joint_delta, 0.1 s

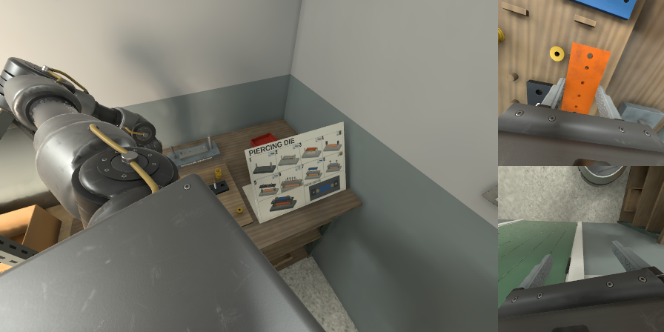R joints 120 43 -113 103 -84 21 147, 512 -341 358, 0 0 -100, 0 100 0, 110. L joints 69 105 -121 101 -42 -5 70, 127 669 59, -5 2 -100, 23 97 1, 56. Torso joints 859. Base. Head 52 48. Camera 99 63 723, 42 53 -74, 78 -62 0

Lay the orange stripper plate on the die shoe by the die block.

R500502500500500499499500 L500506528502472504499488 B500500500
